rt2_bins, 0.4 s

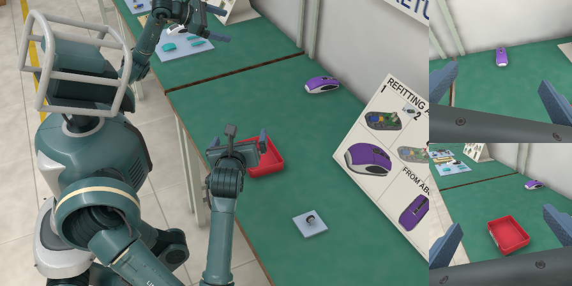R 399 -53 249, 32 91 -26, 93 -26 24, 110. L 449 415 312, 90 3 -43, -9 -97 -24, 110. Base. Camera 248 -859 978, 8 74 -67, 98 -16 -6

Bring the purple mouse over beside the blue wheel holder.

0 128 128 128 128 128 128 0 128 128 128 128 128 128 0 148 154 130
